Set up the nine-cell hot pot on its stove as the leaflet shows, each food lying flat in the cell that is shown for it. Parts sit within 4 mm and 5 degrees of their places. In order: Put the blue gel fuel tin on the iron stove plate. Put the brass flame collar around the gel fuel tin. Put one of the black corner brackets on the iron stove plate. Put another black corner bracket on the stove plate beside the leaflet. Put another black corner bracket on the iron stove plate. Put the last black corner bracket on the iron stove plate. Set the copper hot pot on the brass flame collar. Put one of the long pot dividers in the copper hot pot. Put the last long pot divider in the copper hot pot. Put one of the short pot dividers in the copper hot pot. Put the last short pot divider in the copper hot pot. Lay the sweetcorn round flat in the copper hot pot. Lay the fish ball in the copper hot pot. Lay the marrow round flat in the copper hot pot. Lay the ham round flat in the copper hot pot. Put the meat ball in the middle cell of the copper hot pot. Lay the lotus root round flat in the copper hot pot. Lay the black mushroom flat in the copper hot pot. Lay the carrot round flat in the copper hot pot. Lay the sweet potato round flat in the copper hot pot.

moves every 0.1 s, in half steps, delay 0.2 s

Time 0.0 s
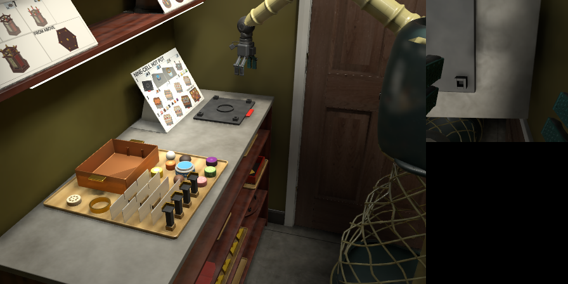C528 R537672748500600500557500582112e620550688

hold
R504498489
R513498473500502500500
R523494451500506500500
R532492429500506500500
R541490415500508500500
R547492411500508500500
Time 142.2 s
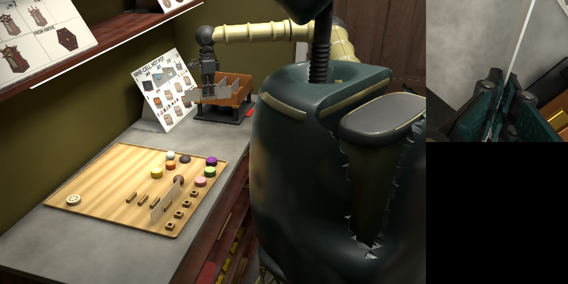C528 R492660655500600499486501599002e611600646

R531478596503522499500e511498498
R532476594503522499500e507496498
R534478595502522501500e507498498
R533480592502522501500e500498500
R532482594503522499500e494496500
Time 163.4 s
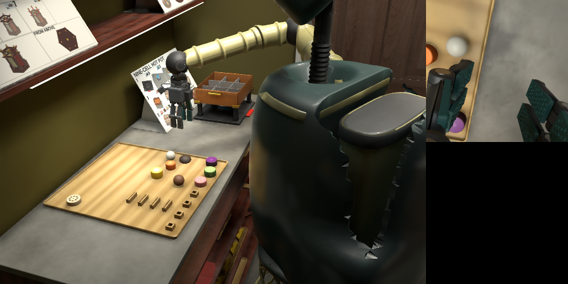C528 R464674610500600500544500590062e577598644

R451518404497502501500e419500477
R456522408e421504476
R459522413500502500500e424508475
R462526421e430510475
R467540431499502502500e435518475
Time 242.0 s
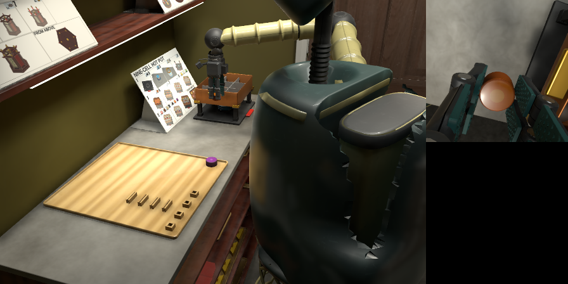C528 R501664661500600499535501594034e619596644

R547466585e524498494
R547466585503502499500e521500495
R547470585
R547478583
R544490575
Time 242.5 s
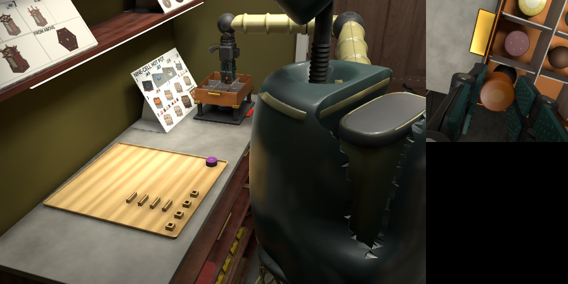C528 R514655685500600499536501593034e626596642

R537504566e504512501
R526522549
R516538532
R507540516
R500532504
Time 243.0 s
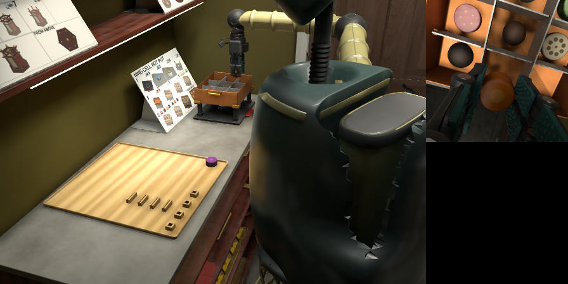C528 R525656703500600499536500593034e629598642

R499518497
R499504497500500500500
hold
hold
R499500497
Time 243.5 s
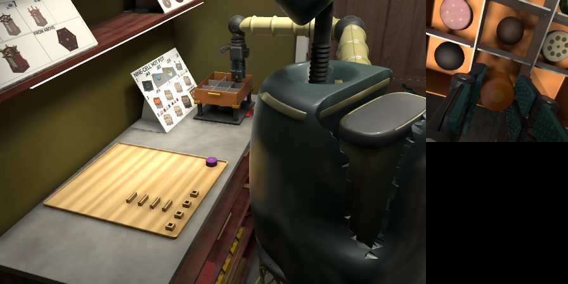C528 R525662705500600500536500593034e628599643

hold
hold
R500498496
hold
R499498497
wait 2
R500516500
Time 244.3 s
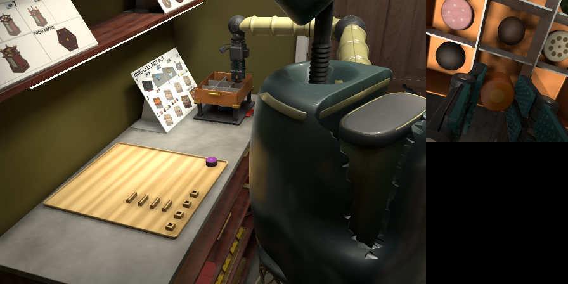C528 R525662704500600500536500593034e629599643

R501536498
R503548499e506520502
R503550497e507526503
R501550496
R499546497
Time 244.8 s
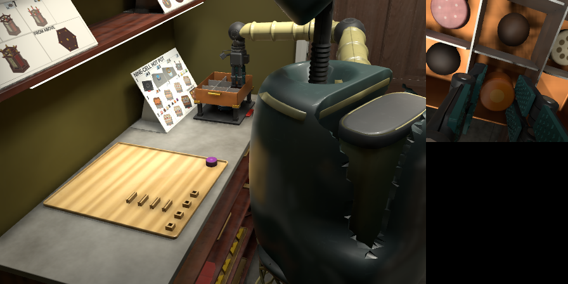C528 R526671704501600500536500593034e629602643

R499532497
R498518499500500500514
R500506500500500500503
R501496498
R498482499500500500497
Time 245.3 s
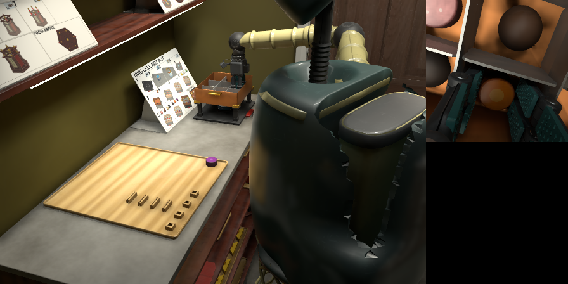C528 R526680704501600499536500593045e628606644

R498466499
R498448499
R500436496e506486496
R497428492
R493434484500500500500
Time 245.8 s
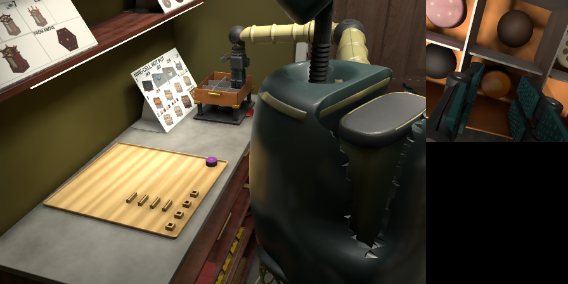C528 R526672704500600500536500593041e629603643

R484448459
R477468433
R472488416e510494495
R469504409e507502498
R467516408e504504500
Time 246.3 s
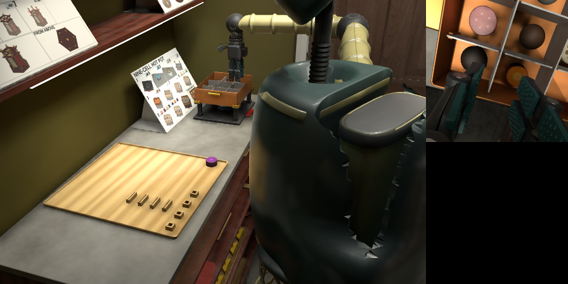C528 R522658693500600500536500593041e630597642

R466520405e500500500
R467522402e497502501
R467522397
R469524398
R472522401
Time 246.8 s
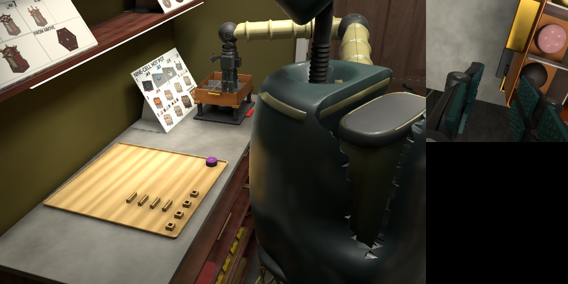C528 R513662667500600500536500593041e631598642

R472520401e481502505
R470522400497500501521e474504507
R469522402e466496506
R470520405e466494506
R476518403e464492505
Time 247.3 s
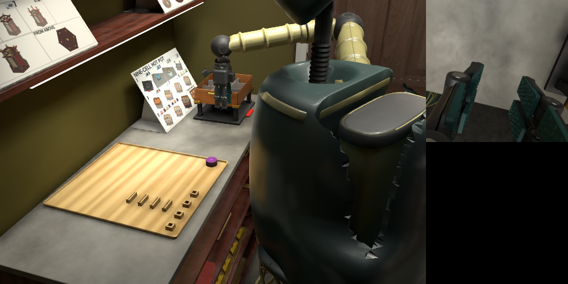C528 R505669640500600500536500593049e626597643

R479520400e459496506
R480520398e455496506
R479522400e447496505
R477526399e440494505
R477528399e434496504
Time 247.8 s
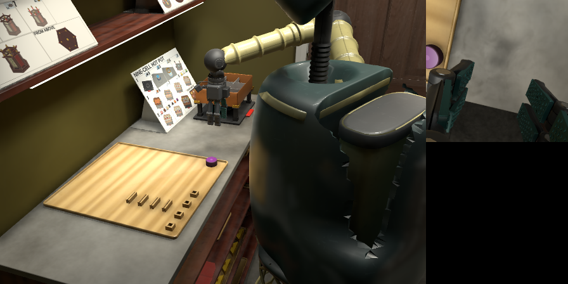C528 R499674613500600500536500593062e615595644

R479534410e435500503
R483544423e437510503
R489554440e447524505
R493558458e457528505
R496552477e471522502
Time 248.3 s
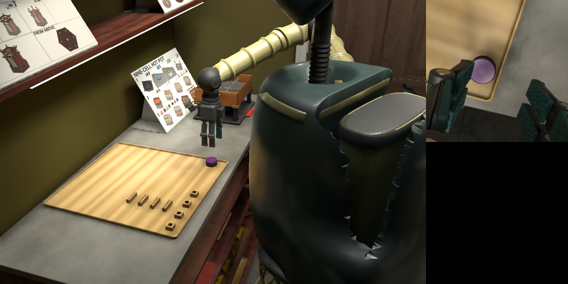C528 R494684589500600500536500593062e597594645

R499540491500500500500e486520503
R501520496
hold
R498500499
hold
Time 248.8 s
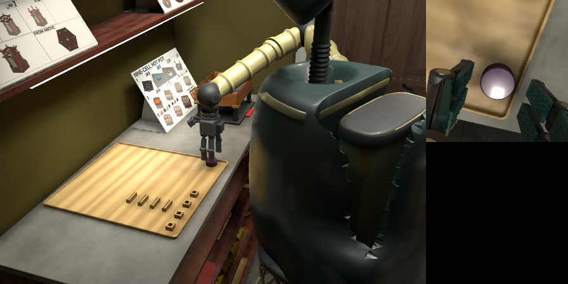C528 R493695584501600500536500593062e589600646

hold
hold
R501498503
hold
hold
hold
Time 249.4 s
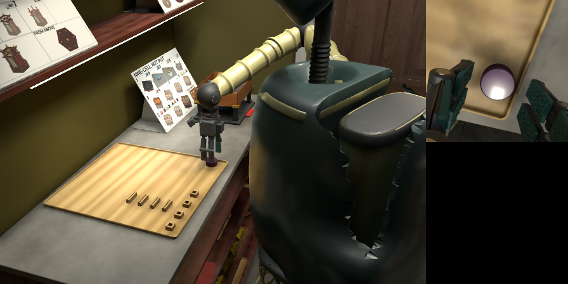C528 R493695585500600500536500593062e590600646

R498514499
R498526499
R500524500
R501514498
R501506498
